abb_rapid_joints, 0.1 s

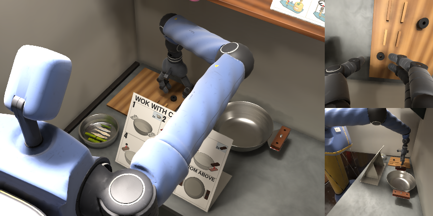R joints 94 10 -112 71 -71 10 68, 895 22 77, 0 0 -100, 10 100 0, 64, tips 0 -50 177, 15 35 178, -15 38 179. Torso joints 715. Base. Camera -450 -597 1549, 61 31 -73, 44 -90 -1
MoveAbsJ [94.3,9.6,-112.3,70.9,-70.8,10.4,67.9], vmax, fine, tool0;
g_MoveTo 64.1;
Set_thumb [0.0,-50.4,177.0];
Set_index [15.2,35.0,178.3];
Set_middle [-15.2,37.6,178.6];
Set_torso [715.2];
Set_base [0.0,0.0,0.0];

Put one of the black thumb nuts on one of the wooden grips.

MoveAbsJ [94.1,9.5,-112.3,70.7,-70.6,10.3,67.8], vmax, fine, tool0;
g_MoveTo 49.7;
Set_thumb [0.0,-38.7,177.0];
Set_index [15.2,31.0,178.3];
Set_middle [-15.2,32.7,178.5];
Set_base [0.1,0.1,0.0];
